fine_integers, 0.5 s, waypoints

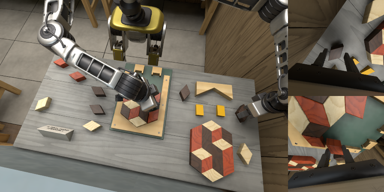R 420 170 71, -20 35 -91, -87 -50 0, 37. L 409 547 48, 0 0 -100, 45 -89 0, 53. Base. Camera 621 176 641, -34 -8 -94, -17 98 -2
42000,16995,7063,-24969,14408,5332,3738,40934,54712,4817,-30541,-7241,48,5337,0,0,0

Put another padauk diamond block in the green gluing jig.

41950,17479,4536,-24862,14537,5310,0,40912,54748,3331,-30573,-7399,-55,5337,3,2,3
